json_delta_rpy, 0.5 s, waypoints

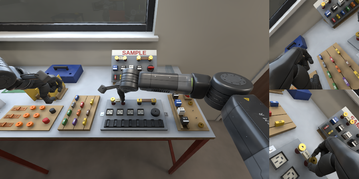R 513 72 65, 0 0 -100, 93 37 0, 8, tips 15 30 124, 15 62 125, 7 45 64, -10 43 57, -22 42 52. L 433 333 163, 0 0 -100, -100 1 0, 19, tips 17 -23 107, 17 -71 108, 6 -43 74, -10 -40 66, -21 -39 60. Base. Head 0 40. Camera 104 3 511, 73 0 -68, 0 -100 0

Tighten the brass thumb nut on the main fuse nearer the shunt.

{"right": {"position": {"x": 1.8, "y": -0.6, "z": -5.6}, "grip": 0.00, "thumb": {"thumb_x": 1.5, "thumb_y": 11.3, "thumb_z": -3.0}, "index": {"index_x": 2.0, "index_y": -11.0, "index_z": -3.1}, "middle": {"middle_x": -0.2, "middle_y": 0.2, "middle_z": 0.1}, "ring": {"ring_x": -0.5, "ring_y": -0.5, "ring_z": -0.2}, "little": {"little_x": 0.7, "little_y": -0.5, "little_z": 0.2}}, "left": {"position": {"x": -0.5, "y": -0.7, "z": 0.4}, "thumb": {"thumb_x": -0.1, "thumb_y": 0.2, "thumb_z": 0.0}, "index": {"index_x": -0.5, "index_y": 0.6, "index_z": -0.1}, "middle": {"middle_x": 0.0, "middle_y": -0.5, "middle_z": -1.6}, "ring": {"ring_x": -0.1, "ring_y": 0.0, "ring_z": -0.3}, "little": {"little_x": 0.2, "little_y": 0.0, "little_z": 0.1}}, "base": {"forward": 0.0, "left": 0.1, "turn_left": 0.0}}
